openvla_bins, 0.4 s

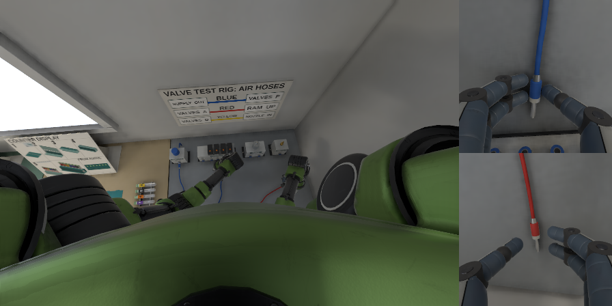R 342 182 899, -2 32 95, -39 -87 29, 30, tips 0 -24 145, 12 23 147, -12 23 146. L -46 117 977, 0 36 93, -100 -7 3, 16, tips 0 17 144, 12 -17 146, -12 -16 146. Base. Head -5 69. Camera 1819, 0 -36 -93

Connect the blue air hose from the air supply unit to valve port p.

128 128 128 128 128 128 60 128 128 128 128 128 128 128 128 128 127 129 129 128 128 128 21 128 123 128 128 133 128 128 133 128 128 128 128 128 128
